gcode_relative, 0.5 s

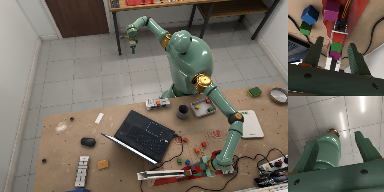R 398 -391 913, 0 0 -100, -29 -96 0, 68. L 472 680 845, 54 -20 -82, 35 94 0, 46. Base. Camera 846 709 2036, -24 -47 -85, -89 45 0

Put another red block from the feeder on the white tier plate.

T2 G91 G1 X11.4 Y-0.9 Z-14.4 A-0.8 B-1.7 C2.6 S45.8
